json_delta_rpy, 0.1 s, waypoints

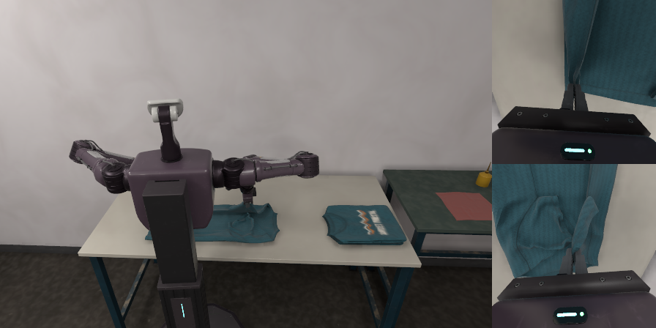R 326 -283 119, 27 -3 -96, 96 7 27, 5. L 454 192 62, 33 -4 -94, -94 10 -33, 2. Base. Camera -998 -251 1123, 87 -2 -50, -4 -100 -3

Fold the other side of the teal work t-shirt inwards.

{"right": {"position": {"x": -37.6, "y": 2.8, "z": -41.2}, "rotation": {"roll": 0.1, "pitch": 1.5, "yaw": 0.1}, "grip": 0.06}, "left": {"position": {"x": -14.5, "y": 1.5, "z": -14.2}, "rotation": {"roll": -0.5, "pitch": -5.5, "yaw": 0.0}, "grip": 0.00}, "base": {"forward": 0.6, "left": -0.1, "turn_left": 0.0}}
